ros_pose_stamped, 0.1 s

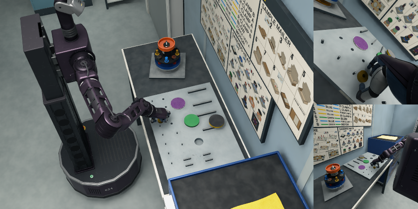R 363 -291 31, 0 1 -100, 100 6 0, 28, tips 13 12 91, 13 67 91, 5 36 62, -8 34 56, -18 33 50. Base. Camera 131 -1399 1577, 12 61 -78, 96 -28 -7
pose: {position: {x: 0.3633, y: -0.2906, z: 0.0312}, orientation: {x: -0.684, y: -0.730, z: -0.002, w: 0.003}}
gripper: {position: 0.0275}
thumb: {thumb_x: 0.0130, thumb_y: 0.0116, thumb_z: 0.0906}
index: {index_x: 0.0133, index_y: 0.0670, index_z: 0.0911}
middle: {middle_x: 0.0051, middle_y: 0.0365, middle_z: 0.0622}
ring: {ring_x: -0.0083, ring_y: 0.0340, ring_z: 0.0558}
little: {little_x: -0.0178, little_y: 0.0328, little_z: 0.0503}
base: {forward: 0.0000, left: 0.0000, turn_left: 0.000}

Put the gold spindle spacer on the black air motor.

pose: {position: {x: 0.3634, y: -0.2915, z: 0.0239}, orientation: {x: -0.684, y: -0.729, z: -0.002, w: 0.003}}
gripper: {position: 0.0278}
thumb: {thumb_x: 0.0133, thumb_y: 0.0117, thumb_z: 0.0906}
index: {index_x: 0.0133, index_y: 0.0672, index_z: 0.0912}
middle: {middle_x: 0.0051, middle_y: 0.0373, middle_z: 0.0624}
ring: {ring_x: -0.0083, ring_y: 0.0340, ring_z: 0.0559}
little: {little_x: -0.0177, little_y: 0.0329, little_z: 0.0504}
